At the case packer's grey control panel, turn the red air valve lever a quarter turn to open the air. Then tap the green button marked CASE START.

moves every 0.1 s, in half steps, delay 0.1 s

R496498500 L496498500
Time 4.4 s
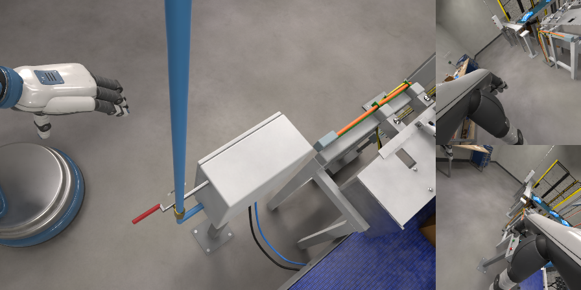C564 R441657341500600501582499558136t521485675i530648677m506649678r482650673l460647646e346626243 L414664467499600500418500443136t521515675i530351677m506351678r482350673l460353646e328657529

Rt510505502i500505498m500501500
Rt552537501i502521490m500513498r500506498l500501499 L496498500
Rt581580481i505540476m500532493r498517494l496506496
Rt567613452i507547466m500548483r495541479l491515490
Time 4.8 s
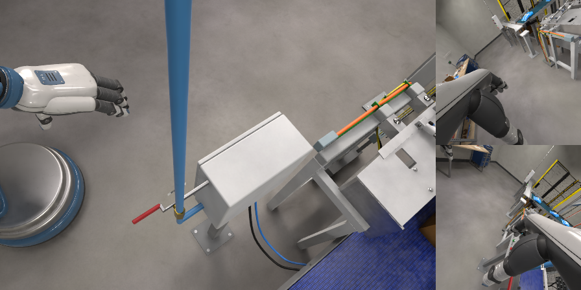C564 R441657341500600501582500558131t560507678i531660672m506659677r482654671l460646646e346626243 L414664467499600500418499443136t521515675i530351677m506351678r482350673l460353646e328657529

Rt510618435i506533474m501549472r494540477l485526478
Rt473582450m501526482r495531476l487522479
Rt473536479i501506493m500513487r498513488l493511488
Rt488508496i498497502m500502498l497505494
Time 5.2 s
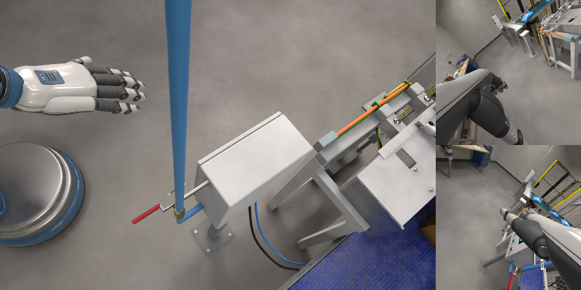C564 R441657341500600501582499558048t596636612i538699643m506711652r476698647l447667630e346626243 L414664467499600500418499443136t521515675i530351677m506351678r482350673l460353646e328657529

Rt498488509i490465527m499473518r501484513l499499500
Rt491469517i487419540m499396525r504423530l503469517
Rt477451516i490388527m502360476r508370496l515412510
Rt460442500i497410506m504395434r509384438l522395466
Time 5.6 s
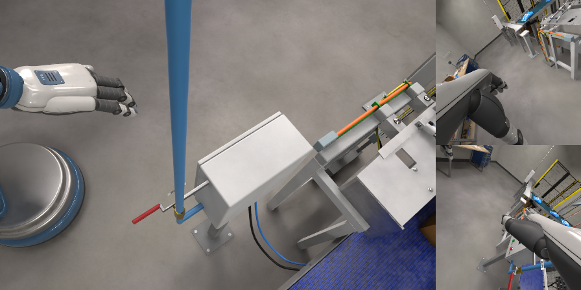C564 R441657341500600500582500558000t576622623i525639679m505634677r478645670l448645644e346626243 L414664467499600500418499443136t521515675i530351677m506351678r482350673l460353646e328657529

Rt460450490m504460439r506443428l516432438
Rt476471491i501484496r502490459l510480456
Rt490490496m500499493l504498486
Rt498497498i500498499r500500496l501500494
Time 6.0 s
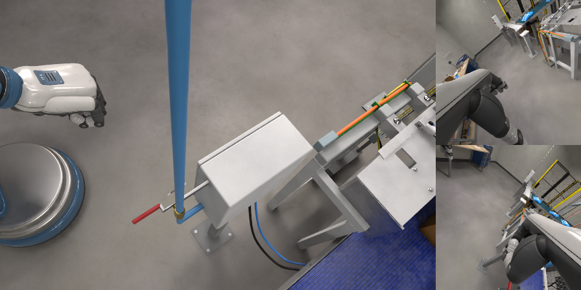C564 R441657341500600501582499558000t534565616i524571678m509562607r486557596l468554590e346626243 L414664467499600500418499443136t521515675i530351677m506351678r482350673l460353646e328657529

R496504502498500500500t498498498i500498499
R496514502494498501500t497498498i500498499
R496534502488496499500i500498500
R496554502480494500500i500500501
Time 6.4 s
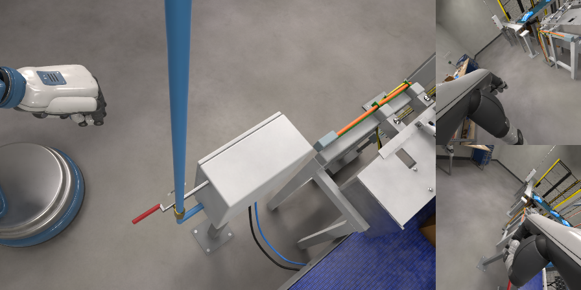C564 R441659341500600498581501559000t531563614i524568676m509562606r486557594l469555585e346626243 L414664467499600500418499443136t521515675i530351677m506351678r482350673l460353646e328657529

R500574500474492500500i500499500
R502588500468490503500i500500501e538476525
R506592495466490503500
R507592491464490501500
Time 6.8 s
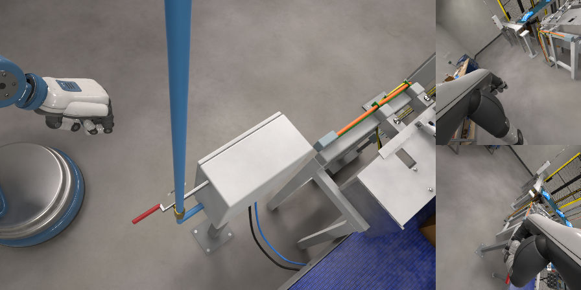C564 R442676340499597477577516562000t530562614i525566676m509562606r486557594l469555585e351622246 L414664467499600500418500443136t521515675i530351677m506351678r482350673l460353646e328657529

R509588489464490499500
R509586485466488501500
R512582481466488501500
R514580479466488499500e560486543
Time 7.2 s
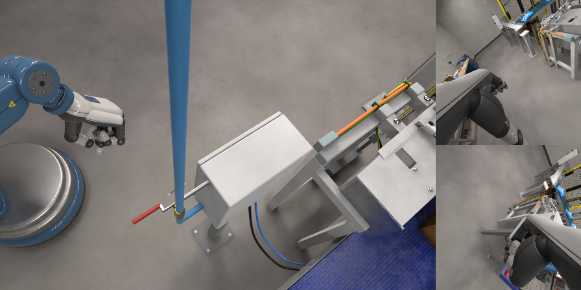C564 R445695336499588452572534561000t530562614i525566676m509562606r486557594l469555585e362617253 L414664467499600500418500443136t521515675i530351677m506351678r482350673l460353646e328657529

R516578476466486499500e560486545
R518574474466486497500
R519570472468484497500
R521568468468484497500
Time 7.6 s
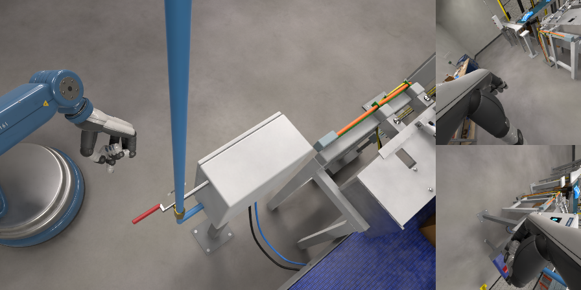C564 R450711329504573431566549556000t530562614i525566676m509562606r486557594l469555585e374614262 L414664467499600500418500443136t521515675i530351677m506351678r482350673l460353646e328657529

R523564464467482495500
R523562462467482495500
R522556460469480493500
R524550458471480493500
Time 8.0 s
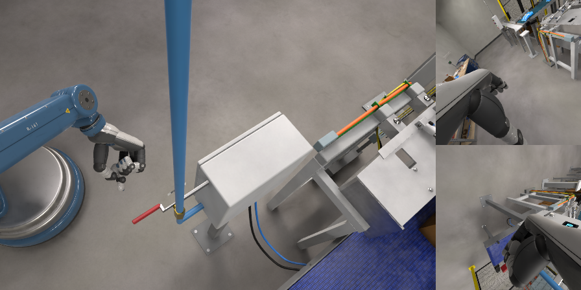C564 R456725321514554417561562550000t530562614i525566676m509562606r486557594l469555585e385615271 L414664467499600500418500443136t521515675i530351677m506351678r482350673l460353646e328657529

R526542455471478493500e537510531
R526536453473478490500e530506525
R524526456477478490500
R522514460479478492500
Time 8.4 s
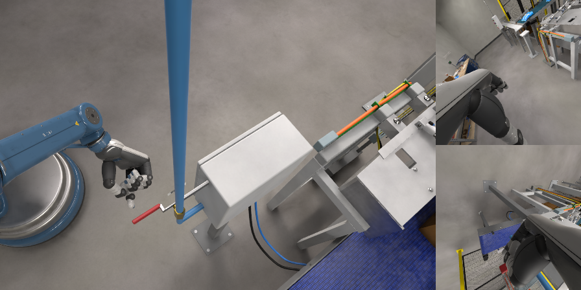C564 R463733311529534411557569545000t530562614i525566676m509562606r486557594l469555585e392616277 L414664467499600500418500443136t521515675i530351677m506351678r482350673l460353646e328657529

R521506464483482494500
R517500466489486495500
R516496472494492497500
R514496477
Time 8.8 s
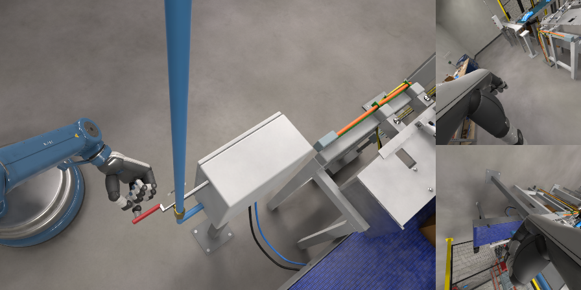C564 R468735303540523411555572543000t530562614i525566676m509562606r486557594l469555585e393616278 L414664467499600500418499443136t521515675i530351677m506351678r482350673l460353646e328657529

R509496485
hold
hold
hold
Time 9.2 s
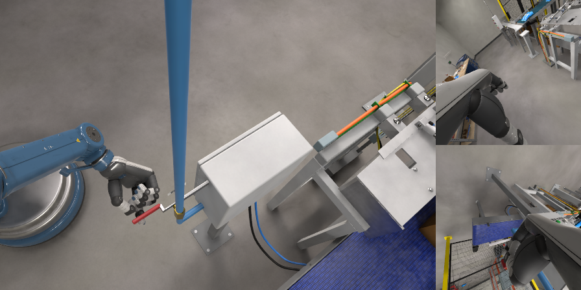C564 R470734300541522411555572543000t530562614i525566676m509562606r486557594l469555585e392616277 L414665467499600500418499443136t521515675i530351677m506351678r482350673l460353646e328657529

hold
hold
R494494501
hold
hold
R496496500
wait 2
R494490499
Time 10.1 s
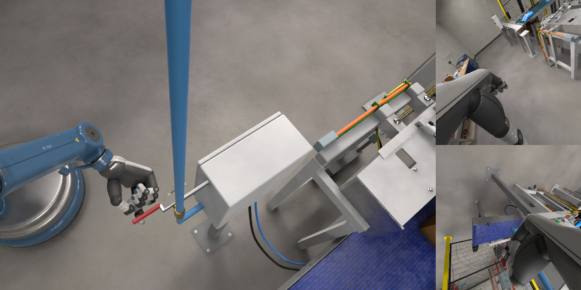C564 R470734300541522411555572543000t530562614i525566676m509562606r486557594l469555585e392616277 L414664467499600500418499443136t521515675i530351677m506351678r482350673l460353646e328657529

R492482497
R492472497
R494464497
R496450498
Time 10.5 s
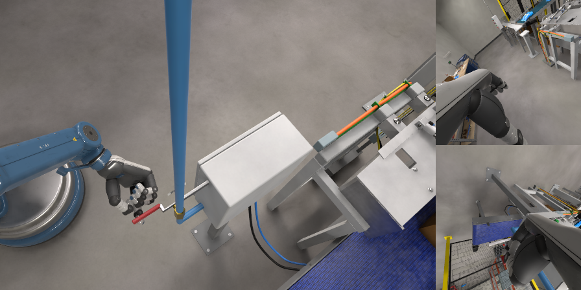C564 R469732300541523412554572544000t530562614i525568677m509562606r486557594l469555585e390613277 L414665467499600500418499443136t521515675i530351677m506351678r482350673l460353646e328657529

R496442500e477462512
R502434504e475458514
R509430507e479462514
R517430514e485470515
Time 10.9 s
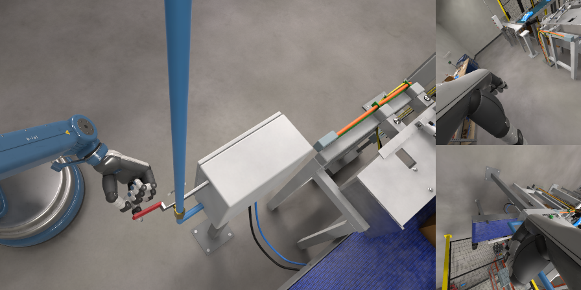C564 R469721300541522412554572544000t530562614i525568677m509562606r486557594l469555585e384605278 L414665467499600500418499443136t521515675i530351677m506351678r482350673l460353646e328657529

R524434520e494476521
R530442525i499501500e504484524
R537446529e515488527
R539458531e521494528
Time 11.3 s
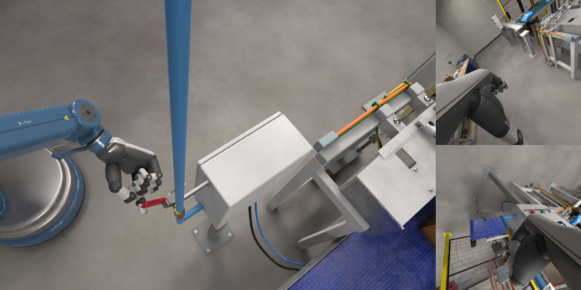C564 R473709303541522412554572543000t530562614i525567676m509562606r486557594l469555585e380598282 L414664467499600500418499443136t521515675i530351677m506351678r482350673l460353646e328657529

R539468529
R532478525
R526484522
R520490516
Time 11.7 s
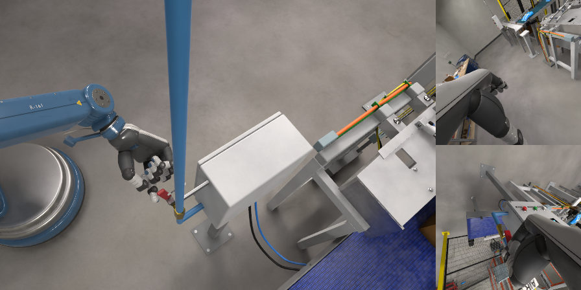C564 R483701309540522411555572543000t530562614i525565676m509562606r486557594l469555585e383597287 L414664467499600500418500443136t521515675i530351677m506351678r482350673l460353646e328657529

R515494513i499505502
R509494509
Ri498507502
Ri498507502
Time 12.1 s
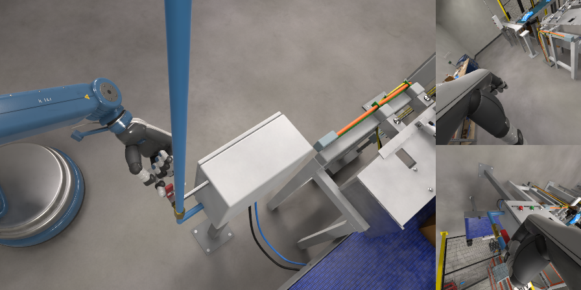C564 R486700312540522411555572543000t530562614i525565676m509562606r486557594l469555585e386597289 L414664467499600500418500443136t521515675i530351677m506351678r482350673l460353646e328657529

R500500500i498509503
R500500500
R489500493
R476500484
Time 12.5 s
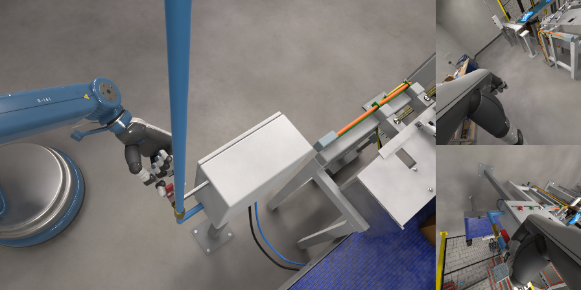C564 R486700312541522411555572543000t530562614i525566676m509562606r486557594l469555585e386597289 L414664467499600500418500443136t521515675i530351677m506351678r482350673l460353646e328657529

R467502487
R462500502i500498499e499510484
R458498526500500500500i501495499e512526481
R460500548502500500500e524524496
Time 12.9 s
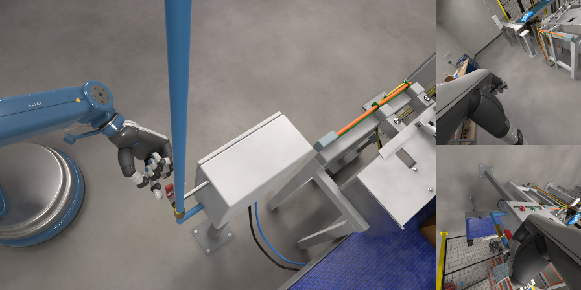C564 R481700311541523412554571544000t530562614i524572678m509562606r486557594l469555585e382597285 L414665467499600500418499443136t521515675i530351677m506351678r482350673l460353646e328657529

R472510569506498497500i500497499
R486522586512496495500i500499500
R506536590513494493500
R530544582515494493500
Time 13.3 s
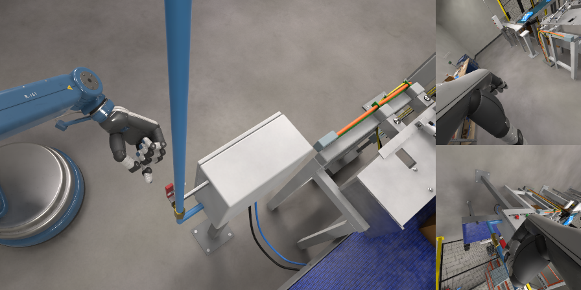C564 R476703324544526414555568548000t530562614i524568677m509562606r486557594l469555585e387601286 L414664467499600500418500443136t521515675i530351677m506351678r482350673l460353646e328657529

R547552572518492494500
R556554565518492494500e559544535
R560554561517490492500e555544535
R564552558519490492500e551548529
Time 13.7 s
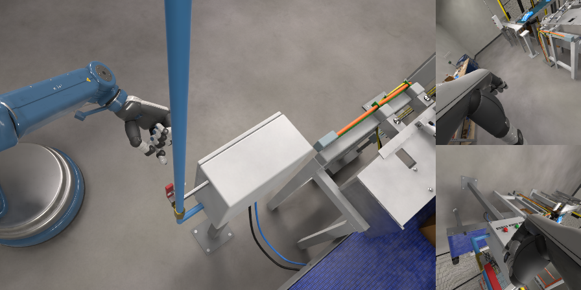C564 R485714341548533419556560557000t530562614i524568677m509562606r486557594l469555585e399609293 L414665467499600500418500443136t521515675i530351677m506351678r482350673l460353646e329656529

R567552554519488492500e546552524
R571552550519488492500e544554524
R573554547519488492500
R574554543519488492500
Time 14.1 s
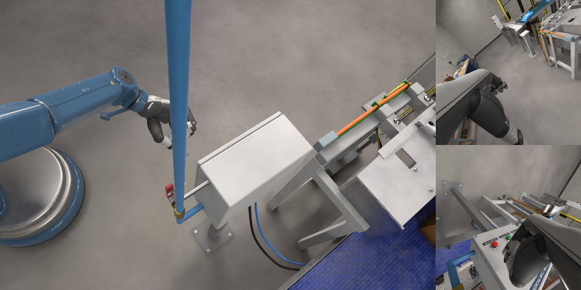C564 R501726353554540425556550567000t530562614i524568677m509562606r486557594l469555585e409617301 L414664467499600500418500443136t521515675i530351677m506351678r482350673l460353646e328657529

R576552537519488490500e539550529
R575550531519488490500e535546531
R569544524517488492500
R561536512516490495500
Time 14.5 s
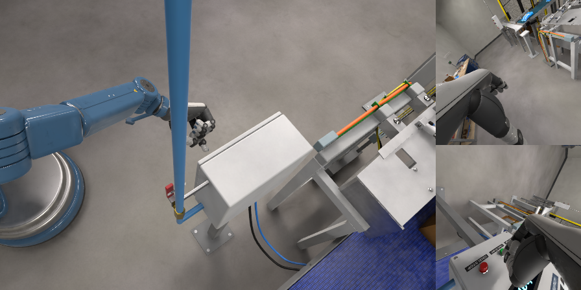C564 R518737361560545433554538575000t530562614i524568677m509562606r486557594l469555585e417626308 L414664467499600500418500443136t521515675i530351677m506351678r482350673l460353646e328656529

R546522500512492495500
R531510491
R513502491
R504498496
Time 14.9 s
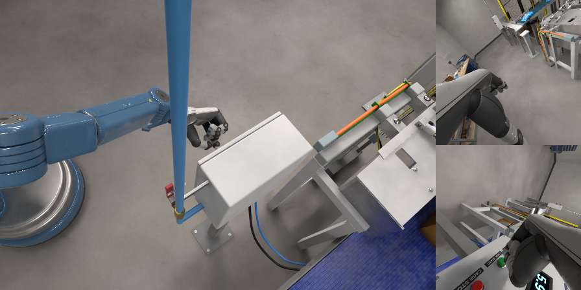C564 R528743363563548438553532579000t530562614i524568677m509562606r486557594l469555585e420633308 L414665467499600500418500443136t521515675i530351677m506351678r482350673l460353646e328656529

hold
hold
R501498492
R506498483
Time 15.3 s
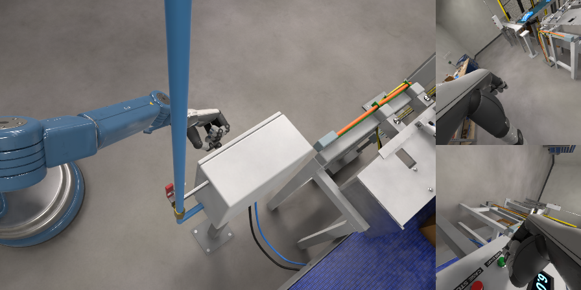C564 R530744362564548440552531580000t530562614i524568677m509562606r486557594l469555585e420634307 L414664467499600500418500443136t521515675i530351677m506351678r482350673l460353646e328656529

R510498479
R510496479
R510496481
R508496483
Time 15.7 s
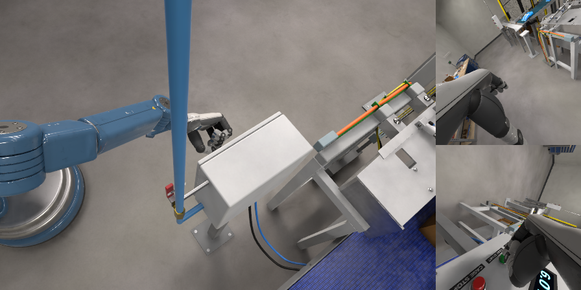C564 R532744358564548440552531580000t530562614i524568677m509562606r486557594l469555585e420635305 L414664467499600500418499443136t521515675i530351677m506351678r482350673l460353646e328656529

R505496487
hold
R494496505
R484496520
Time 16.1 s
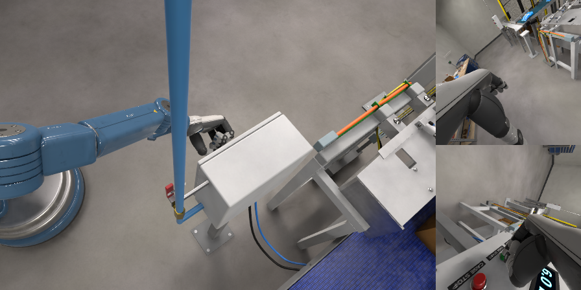C564 R533744357564548440551531580000t530562614i525568677m509562606r486557594l469555585e419635304 L414664467499600500418500443136t521515675i530351677m506351678r482350673l460353646e328656529

R466496543 L496498500
R452496563
R442494572 L494498503
R446496569
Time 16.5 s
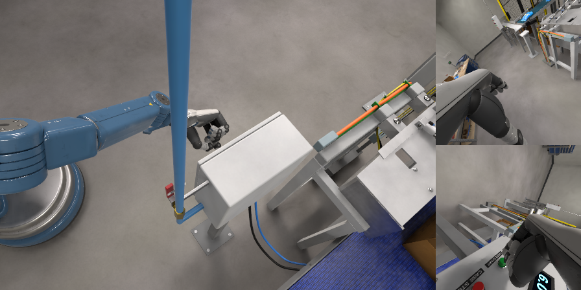C564 R528744364564548440552531580000t530562614i524568677m509562606r486557594l469555585e420634308 L414665467499600500418499443136t521515675i530351677m506351678r482350673l460353646e328657529

R459498552
R473498533
R485498513
hold
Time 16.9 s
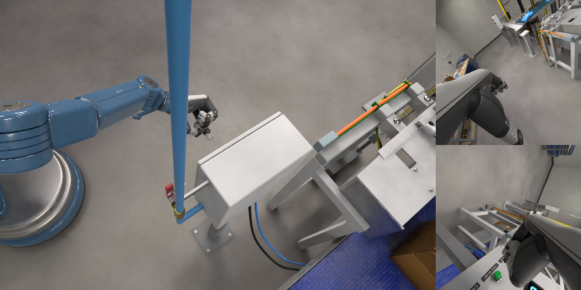C564 R519744376564547440552531580000t530562614i524568677m509562606r486557594l469555585e422632315 L414665468499600500418499443136t521515675i530351677m506351678r482350673l460353646e328657529

hold
hold
hold
hold
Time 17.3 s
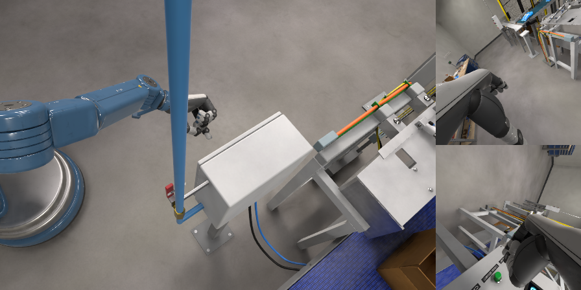C564 R519744376564548440552531580000t530562614i524568677m509562606r486557594l469555585e422632315 L414665467499600500418500443136t521515675i530351677m506351678r482350673l460353646e329656528

hold
R498496500
hold
R496496500
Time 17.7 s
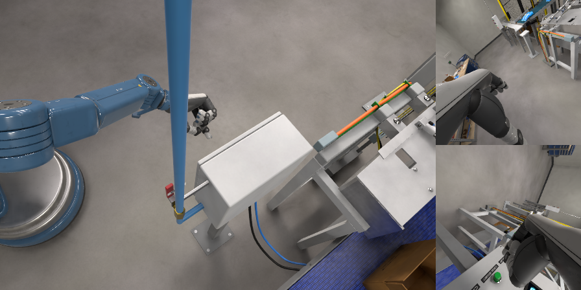C564 R519744376564548440552531580000t530562614i524568677m509562606r486557594l469555585e422632315 L414665467499600500418499443136t521515675i530351677m506351678r482350673l460353646e328657529

hold
hold
Rt500501502i500503501
Rt498499522i498521505m499501514r500499505l500500501
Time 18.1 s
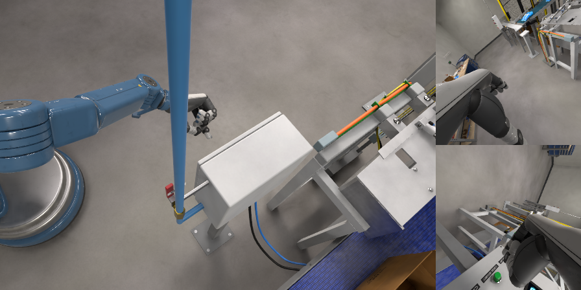C564 R519744376564548440552531580000t530562614i524568677m509562606r486557594l469555585e422632315 L414665467499600500418499443136t521515675i530351677m506351678r482350673l460353646e329656528

Rt495478552i500546506m498510541r499500531l501497517
Rt492438557i502559502m497548564r497534569l498511551
Rt494432535i505549497m498575552r497573570l493555565
Rt497450507i505529496m499564525r498587538l490585540
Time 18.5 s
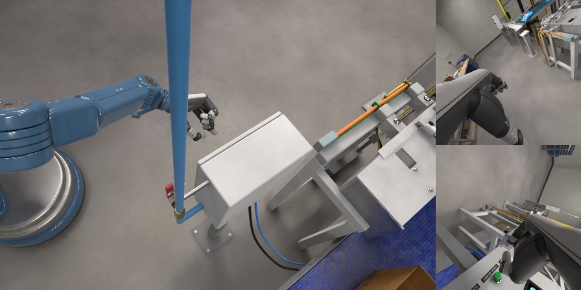C564 R519744376564548440552531580036t525537669i524612683m506577653r485560635l469552611e422632315 L414665467499600500418499443136t521515675i530351677m506351678r482350673l460353646e329656528

Rt499478497i504520495m500533504r500549508l494574505
Rt500491498m500517500r500522497l500533493
Rt500496499r500509498l501509496
Rl500505497
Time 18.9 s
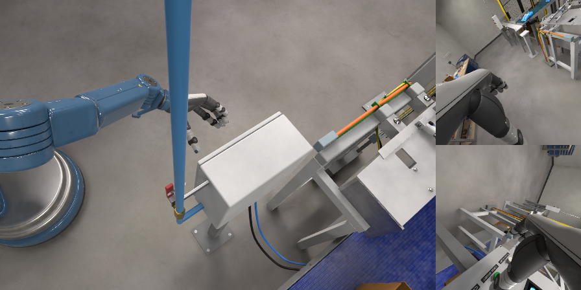C564 R519744376564548440552531580136t521485676i530645678m505643678r483643674l460642649e422632315 L414665467499600500418499443136t521515675i530351677m506351678r482350673l460353646e329656528

hold
Rl500503499
Rl500501500
hold
